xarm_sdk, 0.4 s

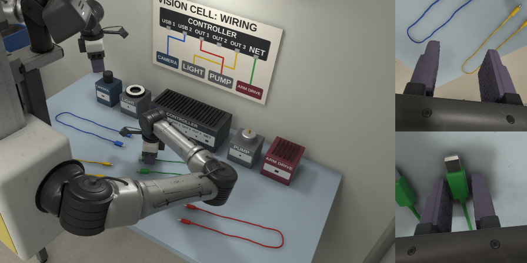R 463 -46 15, -3 5 -100, 83 56 0, 25. L 466 183 308, 5 -4 -100, -63 -78 0, 46. Base. Camera -266 -672 968, 65 39 -65, 57 -82 8
right.set_servo_cartesian([462.8, -46.2, 15.3, 179.9, -3.6, 124.1])
right.set_gripper_position(225)
left.set_servo_cartesian([465.9, 183.3, 307.7, -179.9, -3.5, -38.7])
left.set_gripper_position(412)
base.move(0.0, 0.0, 0.0)

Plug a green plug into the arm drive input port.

right.set_servo_cartesian([463.8, -45.9, 13.5, 180.4, -3.7, 124.1])
right.set_gripper_position(0)
left.set_servo_cartesian([466.1, 183.5, 307.7, -179.9, -3.5, -38.7])
base.move(0.0, 0.1, 0.0)
